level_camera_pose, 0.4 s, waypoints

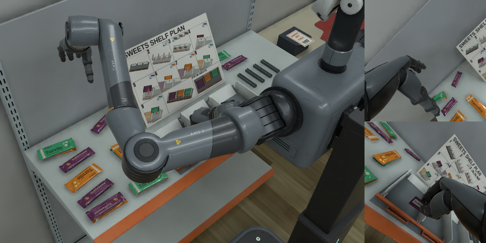R 99 1091 974, 5 99 11, -69 -5 73, 0, tips 16 39 123, 24 54 124, 6 54 124, -14 42 56. L -263 796 960, -1 100 0, 52 1 -85, 96, tips 17 13 122, 29 -106 123, 6 -107 125, -18 -107 121. Base. Camera 1194, 2 73 69, 100 -3 0
R525773493505599511431495573000t500500500i500500500m500500500r500500500 L434699490499600500552501415096t500500500i500500500m500500500r500500500 B500500500

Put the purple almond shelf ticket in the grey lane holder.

R521781484506599511431496572000t504522490i499489496m500490495
